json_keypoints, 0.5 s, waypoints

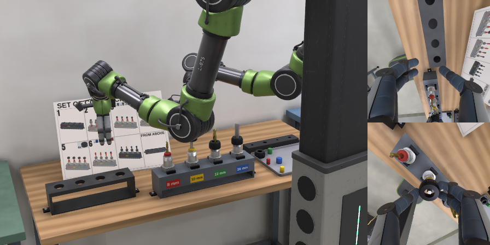R 495 79 1019, 0 0 -100, 68 -73 0, 34, tips 0 -26 145, 12 26 146, -12 24 146. L 559 368 1057, -1 0 -100, 92 -39 0, 41, tips 0 29 145, 12 -28 147, -12 -29 147. Base. Camera -957 954 1690, 81 -47 -35, -51 -86 -3
{"right": {"points": [494.4, 79.4, 1139.4, 476.6, 98.8, 1019.3, 513.0, 59.4, 1019.5], "thumb": [0.0, -25.6, 145.0], "index": [11.5, 25.8, 146.3], "middle": [-11.5, 24.4, 146.3]}, "left": {"points": [559.6, 368.8, 1176.8, 586.8, 356.6, 1056.6, 530.8, 380.2, 1056.9], "thumb": [0.0, 29.3, 145.0], "index": [11.5, -28.3, 146.8], "middle": [-11.5, -28.7, 146.6]}, "base": [0.0, 0.0, 0.000]}

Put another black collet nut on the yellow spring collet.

{"right": {"points": [494.9, 79.0, 1095.6, 477.0, 85.9, 975.6, 512.9, 70.2, 975.7], "thumb": [0.0, -16.0, 142.5], "index": [11.5, 17.8, 144.6], "middle": [-11.5, 16.5, 144.4]}, "left": {"points": [559.8, 368.7, 1176.7, 587.2, 356.6, 1056.5, 530.9, 380.4, 1056.8], "thumb": [0.0, 29.4, 145.0], "index": [11.5, -28.6, 146.9], "middle": [-11.5, -29.7, 146.5]}, "base": [-0.1, -0.1, 0.000]}
